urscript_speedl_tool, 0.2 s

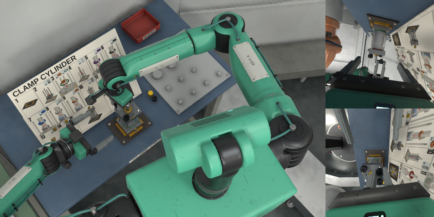R -107 1272 609, -1 100 0, -76 -1 66, 19. L -167 1298 536, 72 21 66, -67 0 74, 110. Base. Camera 1436, 4 91 42, 100 -4 0

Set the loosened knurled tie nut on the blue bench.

speedl(in_tool([-0.002, 0.001, -0.057, 0.00, 0.00, 0.00]), a=5) # right
rq_move(229) # right
speedl(in_tool([0.000, 0.000, 0.000, 0.00, 0.00, 0.00]), a=5) # left
rq_move(0) # left
set_base([0.000, 0.000, 0.00])
